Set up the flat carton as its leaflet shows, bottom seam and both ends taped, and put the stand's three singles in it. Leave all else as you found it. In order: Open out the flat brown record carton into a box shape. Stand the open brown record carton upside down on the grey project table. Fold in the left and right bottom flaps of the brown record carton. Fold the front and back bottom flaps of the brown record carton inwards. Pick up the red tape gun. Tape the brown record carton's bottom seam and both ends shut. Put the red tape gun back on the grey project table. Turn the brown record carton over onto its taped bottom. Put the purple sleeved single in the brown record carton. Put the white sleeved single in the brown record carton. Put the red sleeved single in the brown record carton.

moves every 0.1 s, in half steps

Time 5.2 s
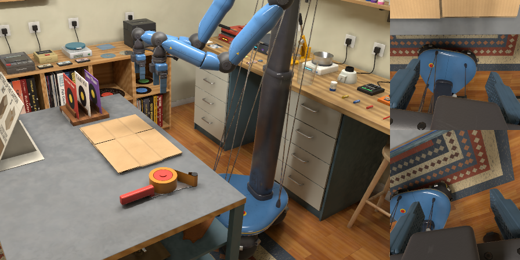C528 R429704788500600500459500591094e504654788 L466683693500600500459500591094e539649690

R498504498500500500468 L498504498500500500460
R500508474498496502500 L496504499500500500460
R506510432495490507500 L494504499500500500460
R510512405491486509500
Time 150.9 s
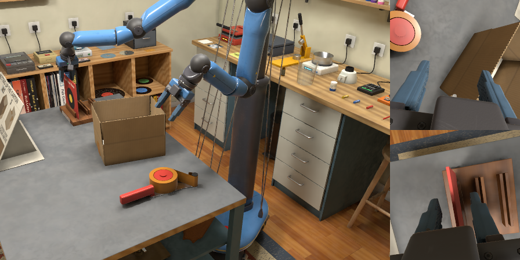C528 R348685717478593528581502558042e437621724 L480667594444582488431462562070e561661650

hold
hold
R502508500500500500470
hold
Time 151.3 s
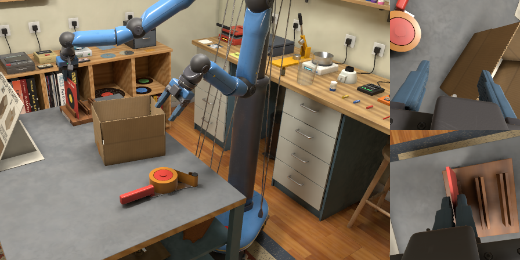C528 R348685717478593528582502558004e437621724 L480667594444582488431462562070e561661650

R500510502
hold
hold
hold
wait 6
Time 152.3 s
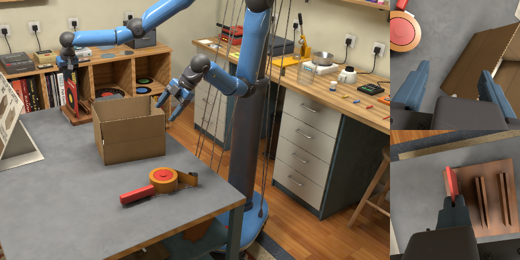C528 R348685717478594528582502558003e437621725 L480667594444582488431462562070e561661650

R502486502
R504460499
R511440492502494502500
R520436485505484503500
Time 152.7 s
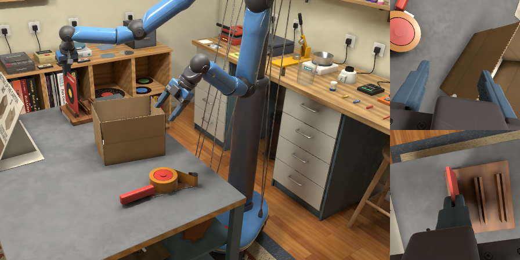C528 R349676716477593528580502559003e439624725 L479667594444582488431462562070e561661650

R535454466511468504500
R547472448515454506500
R556482441517448507500
R557484439518446509500
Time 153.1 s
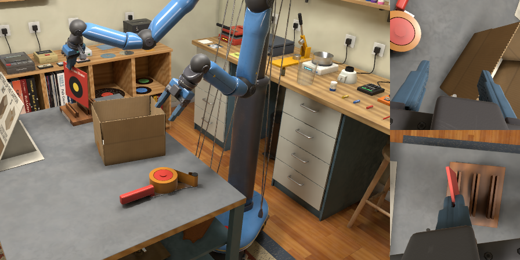C528 R358666707464589527558499581003e450635722 L480667594444582488431462562070e561661650

R559486438518446509500
R560484440518446509500
R561484438517446507500
R561482438515446508500
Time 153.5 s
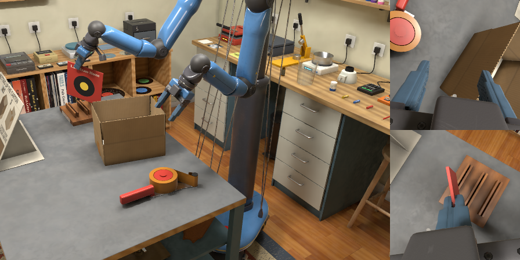C528 R372660693448583520521489597003e464645720 L480667594444582488431462562070e561661650

R561482436516444510500
R561482436516444510500
R561482438515446508500
R559482436515446508500
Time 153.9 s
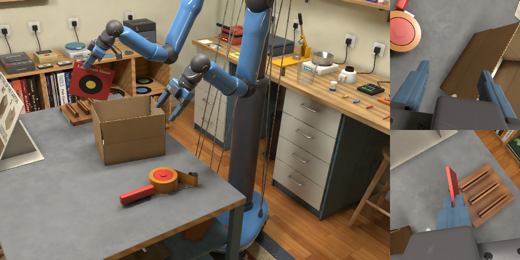C528 R385654679437577505480478595003e476651720 L480667594444582488431462562070e561661650

R559482436515446508500
R561482436515446508500
R563484436516446510500
R565486436516446510500
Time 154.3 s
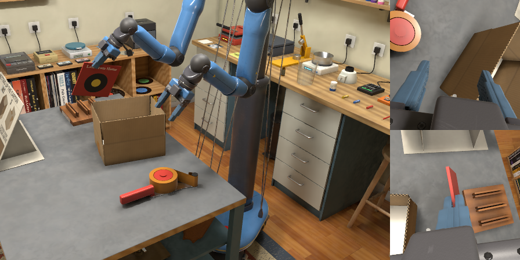C528 R399648665433573487446464576003e483653720 L480667594444582488431462562070e561661650

R567486433515446508500
R567490435517446507500
R567492435517446507500
R567490437515446508500
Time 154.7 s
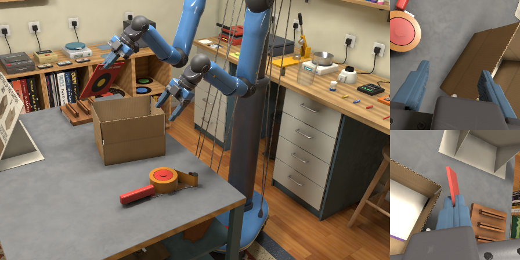C528 R414643650438572469424452543003e487653718 L480667594444582488431462562070e561661650

R569490435515444508500
R571490435515444508500
R571490437515446508500
R572492439515446508500
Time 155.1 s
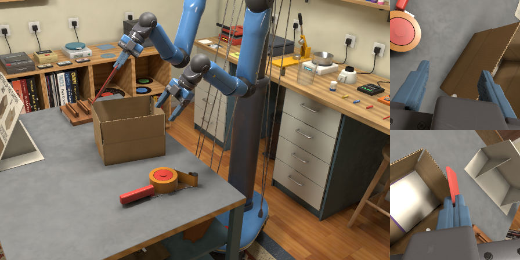C528 R429639636450573454417444503003e488652713 L480667594444582488431462562070e561661650

R574496438517446506500
R570500441515448506500
R543504463509468503500
hold
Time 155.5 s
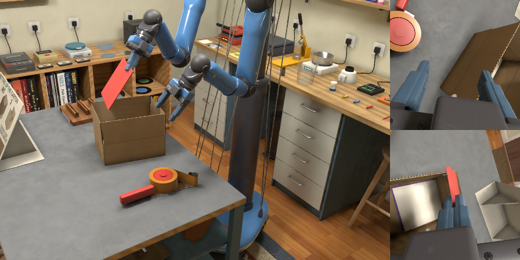C528 R442637624464577447424443469003e489649707 L480667594444582488431462562070e561661650

R500508502500498500500
hold
hold
R491540497500502500500
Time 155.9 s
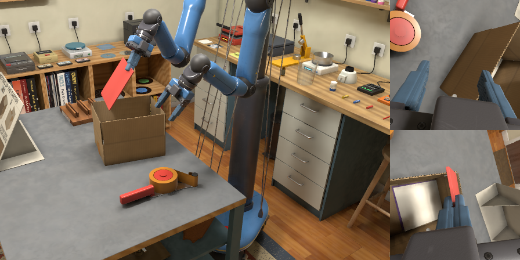C528 R442637625465577446424443468003e488649707 L480667594444582488431462562070e561661650

R483570493502502500500
R483586494502502498500
R485590496502502498500
R481592497501500496500
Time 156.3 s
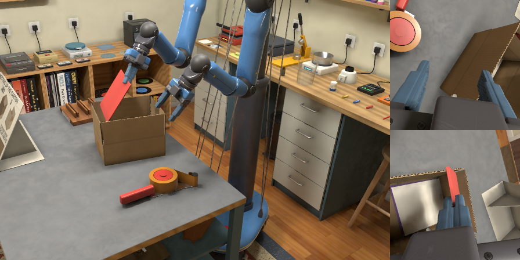C528 R439652623465578448423444468003e490652713 L480667594444582488431462562070e561661650

R477590495503500493500
R476588491503500493500
R476586491503500493500
R481580493501500494500
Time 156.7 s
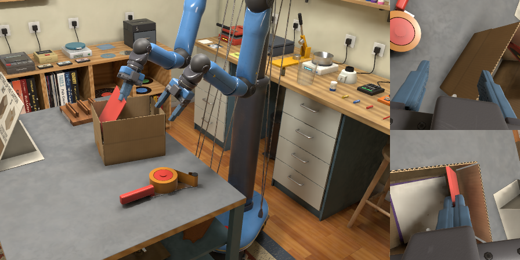C528 R434670621469581450420449467003e489653715 L480667594444582488431462562070e561661650

R483574494501500496500
R485570496501500496500
R489566496502500498500
R491556497502500498500
